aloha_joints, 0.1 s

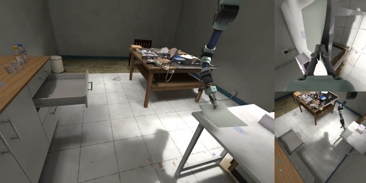R joints 37 -30 108 39 -45 33, 284 -84 868, 73 1 -68, -68 0 -73, 2. Torso joints 410. Base. Camera 835 -912 1368, -81 30 -51, 29 95 11
[0.639, -0.527, 1.884, 0.682, -0.777, 0.570, 0.02, 0.410, 0.000, 0.000, 0.000]

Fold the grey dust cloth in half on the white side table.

[0.498, -0.456, 1.983, 0.363, -0.966, 0.953, 0.00, 0.410, 0.000, 0.000, 0.000]
